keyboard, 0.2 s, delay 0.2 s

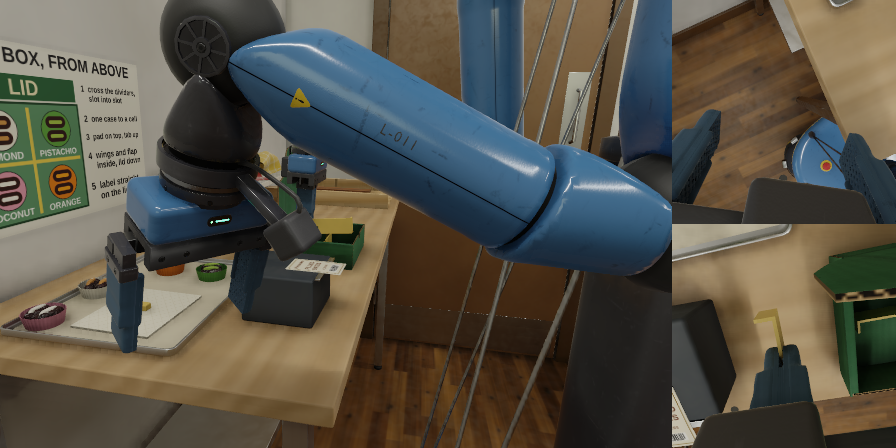R -53 188 768, -6 100 0, 20 1 98, 1. L -124 166 340, -24 94 25, 72 0 69, 94. Base. Camera 1100, 1 24 97, 100 -3 0

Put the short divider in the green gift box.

R> d4 f7 w36 x1
